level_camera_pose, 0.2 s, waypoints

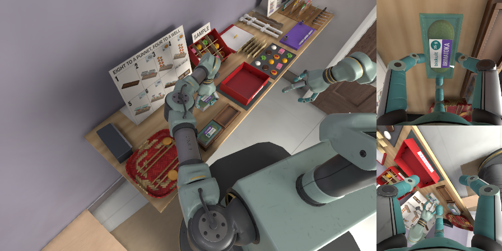R 492 669 614, -32 88 35, -30 25 -92, 89, tips 0 -53 147, 45 26 147, -46 26 146. L 112 821 655, 0 100 0, 98 0 -19, 59, tips 0 41 147, 31 -19 146, -31 -18 146. Base. Camera 873, 4 85 53, 100 -5 0
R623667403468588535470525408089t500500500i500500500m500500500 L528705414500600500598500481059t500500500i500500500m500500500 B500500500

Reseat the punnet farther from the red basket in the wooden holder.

R623667403468588535470525408090m499500501 L535703410500600500598500481044t500492498i490508496m511506497
